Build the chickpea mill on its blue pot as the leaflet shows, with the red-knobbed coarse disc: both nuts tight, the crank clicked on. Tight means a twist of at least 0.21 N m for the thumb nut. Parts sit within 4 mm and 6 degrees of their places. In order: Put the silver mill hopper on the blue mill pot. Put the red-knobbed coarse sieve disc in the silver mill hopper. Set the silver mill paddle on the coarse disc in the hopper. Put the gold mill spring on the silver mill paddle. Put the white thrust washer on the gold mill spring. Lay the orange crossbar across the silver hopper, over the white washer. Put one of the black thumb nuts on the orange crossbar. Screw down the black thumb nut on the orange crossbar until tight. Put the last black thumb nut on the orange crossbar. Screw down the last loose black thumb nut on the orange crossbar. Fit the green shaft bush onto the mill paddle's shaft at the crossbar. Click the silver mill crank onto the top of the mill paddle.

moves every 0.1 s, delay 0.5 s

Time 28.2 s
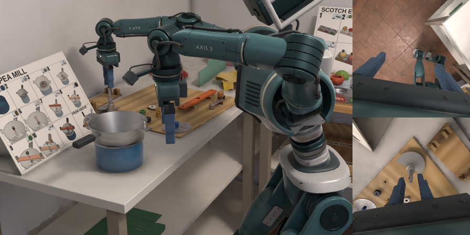C522 R433675769499600501456498590029e508618761 L492634566500600500491500600110e559582531

hold
R500499500500500500472
hold
hold
hold
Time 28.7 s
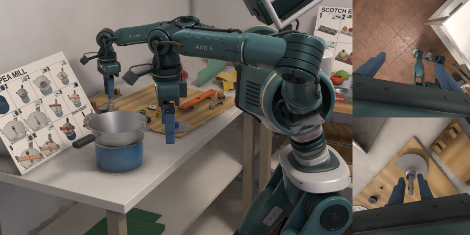C522 R433683769499600501457499590029e508621761 L492634566500600500491500600110e559582531

hold
hold
hold
R500494499
R500487499
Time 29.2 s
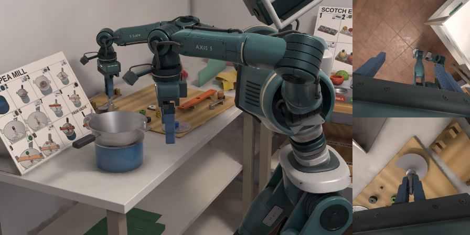C522 R433683769499600501457499590010e508621761 L492634566500600500491500600110e559582531

R500476500
R500470500
R499478500
hold
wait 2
R502490485
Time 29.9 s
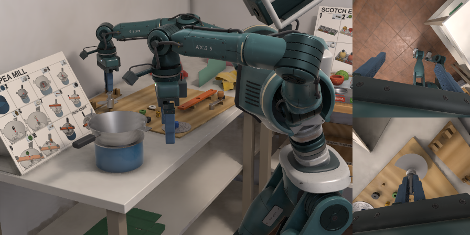C522 R433675769499600501457499590010e508619761 L492634566500600500491500600110e559582531

R505481470
R508478457
R510480449
R509481444e500486497
R508481443
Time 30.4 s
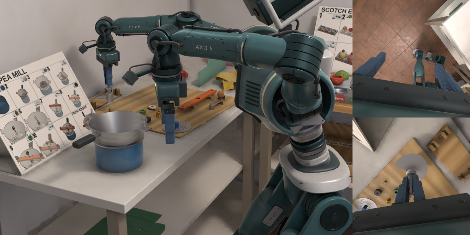C522 R433672769499600501457499590010e508617761 L492634566500600500491500600110e559582531

R509481440
R511481439
R511481440
R510480441
R508480441e486483476
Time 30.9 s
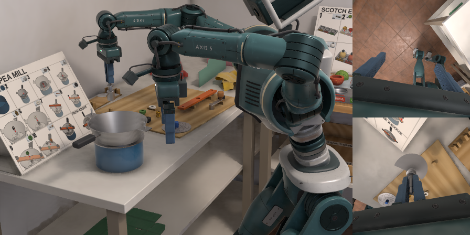C522 R437661743499600501456498590010e511611762 L492634566500600500491500600110e559582531

R508481442
R508485440
R508491440
R508501443
R508509449
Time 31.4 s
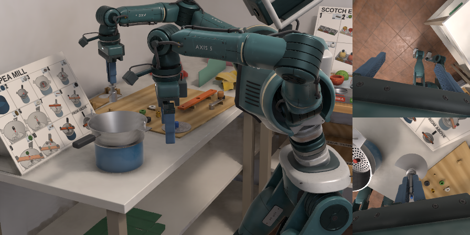C522 R443651711499600501457498590010e506604755 L492634566500600500491500600110e559582531

R507516456e488500474
R506520465e490502479
R505523474e492506485
R504522482e493507489
R503518488
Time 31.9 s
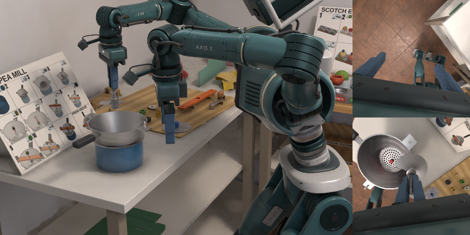C522 R448647680499600501457498590010e498598739 L492635566500600500491500600110e559582531

R502513493
R500507497
hold
hold
hold
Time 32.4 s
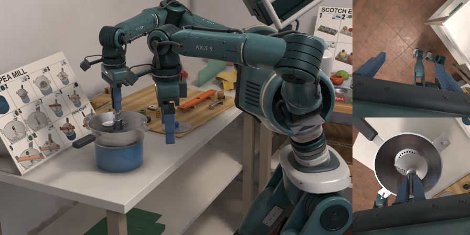C522 R451658665499600501457499590010e493600728 L492634566500600500491500600110e559582531

R500504500
R500509500
R500509500
R500505500
R500504500
R500505500
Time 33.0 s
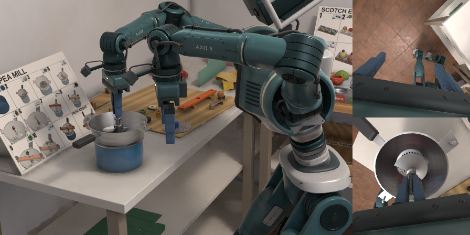C522 R452661663499600501456499590010e492601727 L492634566500600500491500600110e559582531

R501508500
R501510500
R500510500
R500508500
R500506500
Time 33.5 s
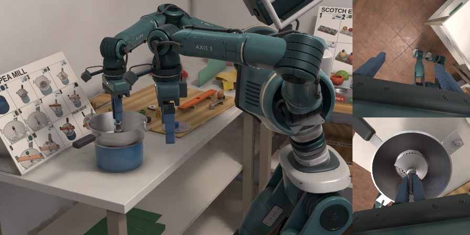C522 R452665663499600501457499590010e491603727 L492634566500600500491500600110e559582531

R500505500
hold
hold
R500501500500500500516
hold
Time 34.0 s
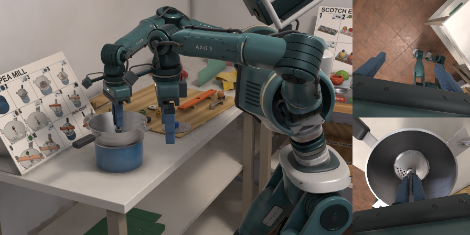C522 R452670663499600501456499590010e490605727 L492634566500600500491500600110e559582531

hold
hold
R500497500
R499482499
R499467500
R502464504
